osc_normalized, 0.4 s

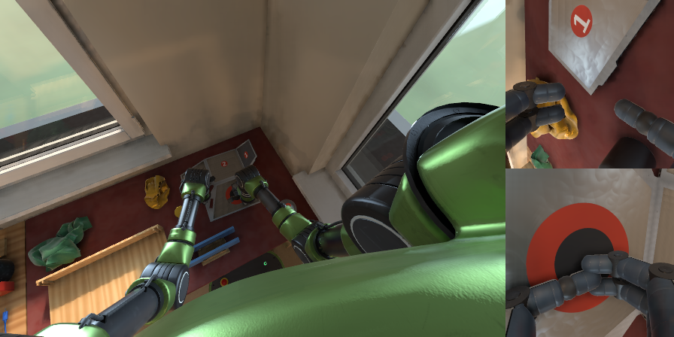R 458 -100 2, 46 21 -86, 87 11 49, 0, tips 0 1 124, 12 2 128, -12 5 127. L 530 90 53, 54 35 -77, -71 -29 -64, 44, tips 0 31 130, 12 -30 130, -12 -30 131. Base. Camera 87 -23 968, 43 -18 -89, -38 -92 0

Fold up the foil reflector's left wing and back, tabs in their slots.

[0.000, 0.000, 0.000, 0.000, 0.000, 0.000, 1.00, 0.000, 0.007, -0.001, 0.000, -0.007, -0.001, 0.000, -0.006, 0.000, 0.125, 0.004, -0.153, 0.000, 0.000, 0.000, 0.31, 0.000, 0.000, 0.000, 0.000, 0.000, 0.000, 0.000, 0.000, 0.000, 0.000, 0.000, 0.000]
